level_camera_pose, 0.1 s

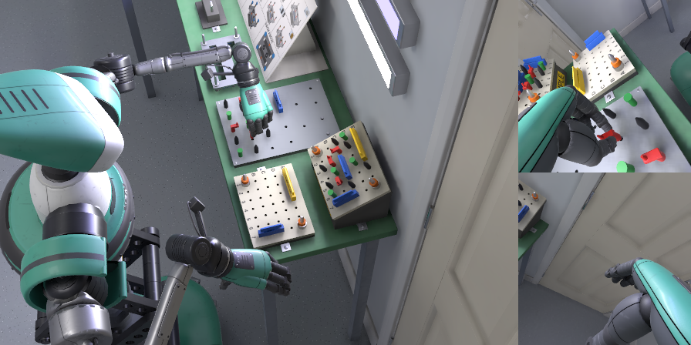R -69 1312 603, 0 100 0, 99 0 14, 96, tips 15 -12 123, 21 106 124, 4 106 125, -13 107 122, -28 104 102. L -90 1614 1186, 2 100 -6, -30 6 95, 0, tips 15 -35 124, 17 -55 125, 7 -44 70, -10 -40 62, -21 -39 56. Base. Camera 1652, -4 84 55, 100 4 0
R483828401500600500599500514096t500500500i500500500m500500500r500500500l500500500 L478903547502600494470506595000t500500500i500500500m500500500r500500500l500500500 B500500500

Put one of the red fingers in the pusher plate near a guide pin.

L478896546502600495468506595000t501489497i502511496m500500497r500500497l500499498
